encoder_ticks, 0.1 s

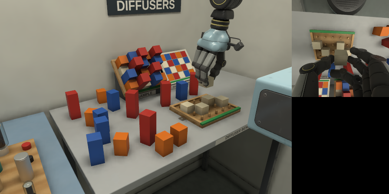R joints 37 29 25 133 -26 16 -81, 542 -107 1029, 12 6 -99, 0 100 6, 34, tips 0 -29 176, 30 37 178, 0 29 179, -30 -17 149. Torso joints 655. Base. Camera 22 512 1286, 77 -50 -40, -55 -83 -2
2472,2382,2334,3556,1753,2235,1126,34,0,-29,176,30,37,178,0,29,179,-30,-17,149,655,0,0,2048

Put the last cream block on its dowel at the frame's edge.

2504,2386,2319,3579,1732,2214,1099,20,0,-18,173,30,36,178,0,15,175,-30,-18,149,655,0,0,2048
